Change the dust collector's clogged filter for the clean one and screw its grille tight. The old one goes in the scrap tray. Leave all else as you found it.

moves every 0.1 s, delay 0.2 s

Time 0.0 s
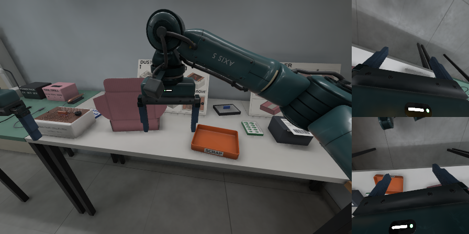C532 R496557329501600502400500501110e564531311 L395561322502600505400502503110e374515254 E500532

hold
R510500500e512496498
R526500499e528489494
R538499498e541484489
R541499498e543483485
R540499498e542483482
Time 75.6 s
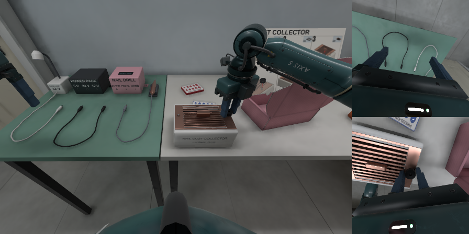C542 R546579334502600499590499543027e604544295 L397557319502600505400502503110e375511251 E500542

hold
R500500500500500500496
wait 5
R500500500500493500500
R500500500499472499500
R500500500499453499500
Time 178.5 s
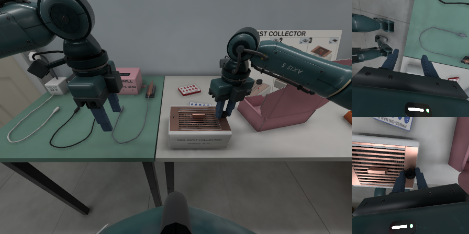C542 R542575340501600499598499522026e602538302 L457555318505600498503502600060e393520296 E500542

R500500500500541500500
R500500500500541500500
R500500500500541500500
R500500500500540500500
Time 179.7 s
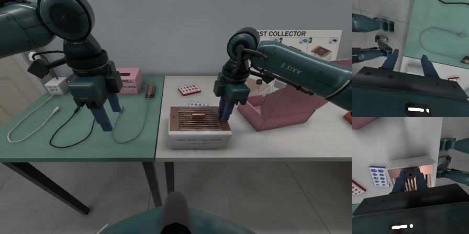C542 R539575342499600500503500400026e602538302 L457555318505600498503502600060e393520296 E500542

R500500500500500500515
hold
hold
hold
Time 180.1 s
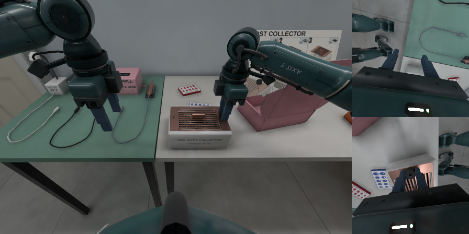C542 R539575342499600500497500400027e602538302 L457555318505600498503502600060e393520296 E500542

hold
hold
R500500500500491500500
R500500500500468500500
R500500500500448500500
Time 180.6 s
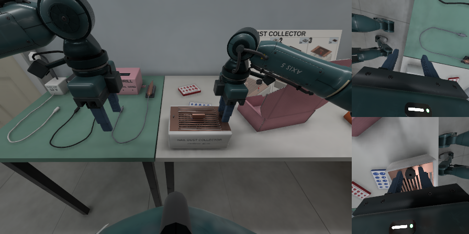C542 R539575342499600500497500400041e602538302 L457555318505600498503502600060e393520296 E500542

R500500500500440500500
R500500500500439500500
R500500500500438500500
R500500500500439500500
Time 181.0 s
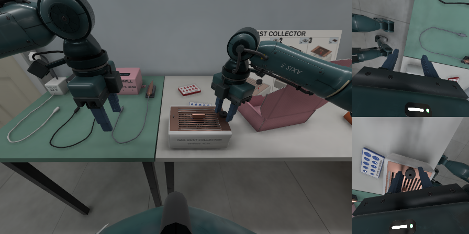C542 R540575341499600499557500418041e602538302 L457555318505600498503502600060e393520296 E500542

R499500500500439500500
R499500500500439500500
R500500500500438500500
R501500500500438500500
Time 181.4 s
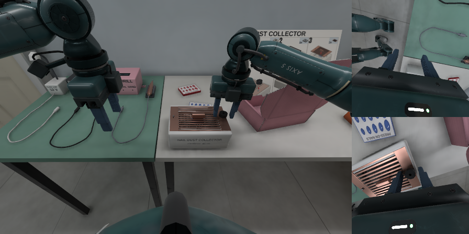C542 R541575340500600499600500494041e602539302 L457555318505600498503502600060e393520296 E500542

R500500500500438500500
R499500500500439500500
R499500500500439500500
R500500500500448500500
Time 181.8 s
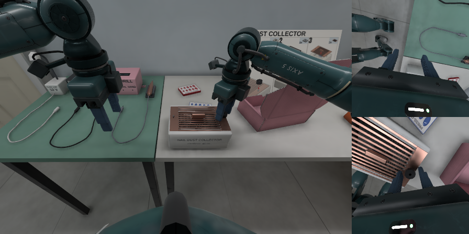C542 R543575341501600499567500574041e602539302 L457555318505600498503502600060e393520296 E500542

R500500500500471500500
R500500500500491500500
hold
hold
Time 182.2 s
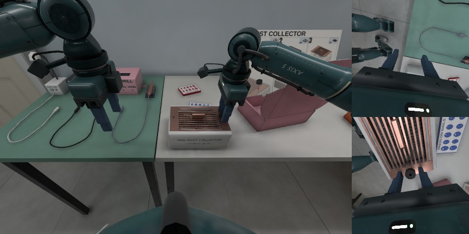C542 R544575342501600500503500600041e602539302 L457555318505600498503502600060e393520296 E500542

hold
R501500500500500500496
hold
R500500500500500500496
hold
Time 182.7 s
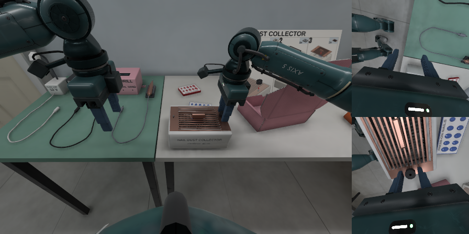C542 R544575342501600500502500600037e602539302 L457555318505600498503502600060e393520296 E500542

R500500500500500500496
hold
R500500500500500500496
hold
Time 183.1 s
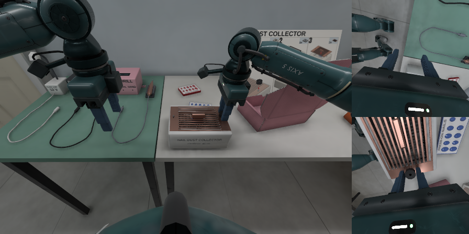C542 R544575342501600500502500600029e602539302 L457555318505600498503502600060e393520296 E500542

R500500500500500500496
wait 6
R500500500500506500500
R500500500500522500500
R500500500500535500500
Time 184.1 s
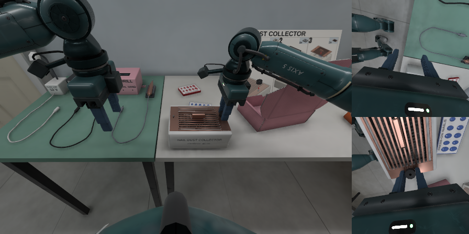C542 R544575342501600500503500600026e602539302 L457555318505600498503502600060e393520296 E500542

R500500500500540500500
R500500500500540500500
R500500500500541500500
R500500500500541500500
